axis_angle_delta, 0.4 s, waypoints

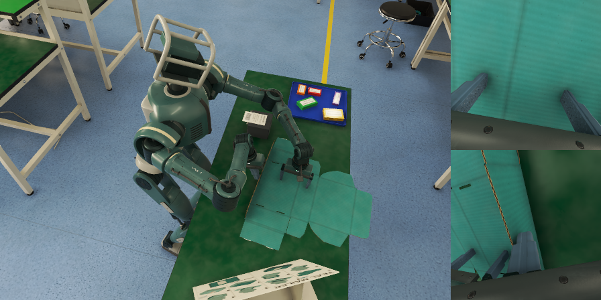R 386 -19 70, 36 0 -93, -93 1 -36, 0. L 545 58 15, 0 0 -100, -100 2 0, 109. Base. Camera 529 -868 1215, -21 62 -76, 93 35 3

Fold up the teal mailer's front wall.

right position: 4.8 -0.3 -3.6; rotation: -0.25 -0.45 -0.86 1.2
left position: -0.3 0.1 -1.2; rotation: 0.83 0.47 0.30 0.5; gripper: 11.0
base: 0.0 0.1 0.0
